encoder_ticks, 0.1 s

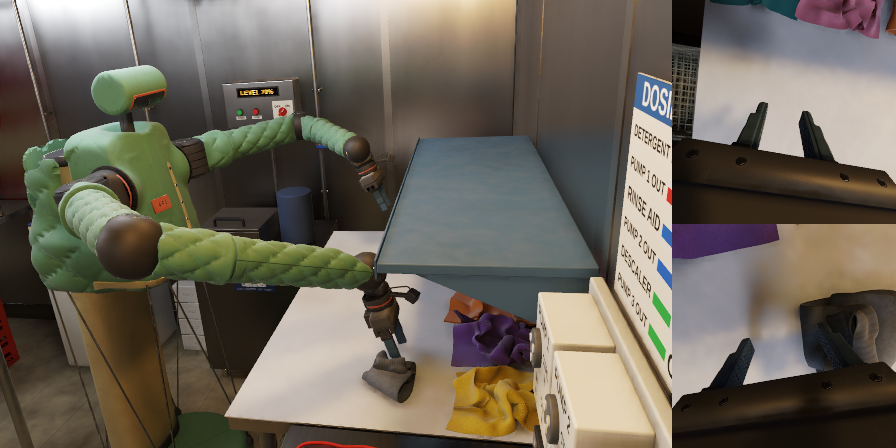R joints 100 44 -118 96 -100 56 -129, 885 -263 928, 31 3 -95, 9 -100 -1, 80. L joints 95 69 -95 121 70 -73 56, 732 359 1069, 42 -1 -91, 0 -100 0, 40. Torso joints 708. Base. Camera 1104 -1336 1646, -29 89 -34, 96 28 -8
3187,2554,705,3141,913,2681,579,80,3124,2830,972,3430,2849,1212,2682,40,708,0,0,2048

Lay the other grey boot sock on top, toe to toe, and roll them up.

3186,2556,705,3141,912,2680,576,80,3124,2830,972,3430,2849,1212,2682,40,708,0,0,2048
